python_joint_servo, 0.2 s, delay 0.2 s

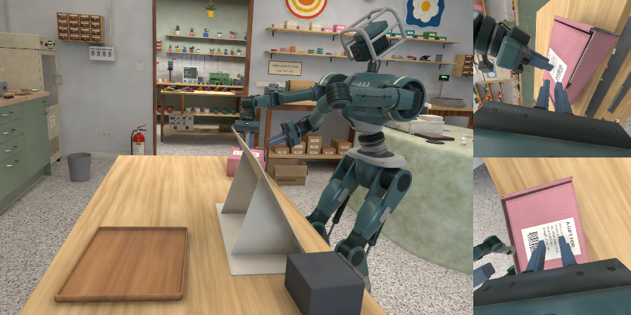R joints 73 41 -76 86 84 -68 -19, 560 -154 902, 20 35 -91, 87 -49 1, 27. L joints 93 -7 -119 106 20 -87 24, 454 -114 932, 89 -21 -41, -37 20 -91, 11. Torso joints 384. Base. Camera 1263 1221 1244, -42 -87 -24, -91 42 5
right.servo_j([1.268, 0.718, -1.330, 1.504, 1.466, -1.194, -0.328])
right.gripper.move(0.027)
left.servo_j([1.623, -0.116, -2.081, 1.858, 0.353, -1.520, 0.424])
left.gripper.move(0.011)
torso.move(0.384)
base.move(0.000, 0.000, 0.000)

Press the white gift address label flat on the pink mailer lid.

right.servo_j([1.251, 0.741, -1.372, 1.607, 1.426, -1.151, -0.237])
left.servo_j([1.683, -0.045, -2.038, 1.968, 0.386, -1.551, 0.403])
